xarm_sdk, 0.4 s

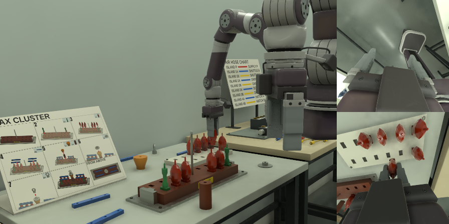R 277 -492 934, 0 -1 -100, -66 -75 0, 24. L 239 408 1093, 1 -1 -100, 0 -100 1, 94. Base. Camera 425 1041 1222, 3 -99 -12, -100 -3 -3
right.set_servo_cartesian([277.4, -492.4, 934.3, 179.8, -0.4, -41.3])
right.set_gripper_position(216)
left.set_servo_cartesian([239.5, 408.2, 1093.1, 179.6, -0.4, 0.0])
left.set_gripper_position(850)
base.move(0.0, 0.0, 0.0)

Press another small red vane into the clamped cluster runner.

right.set_servo_cartesian([319.8, -409.3, 944.4, 180.1, -0.2, -41.3])
right.set_gripper_position(0)
left.set_servo_cartesian([239.9, 408.4, 1093.0, 179.6, -0.4, 0.0])
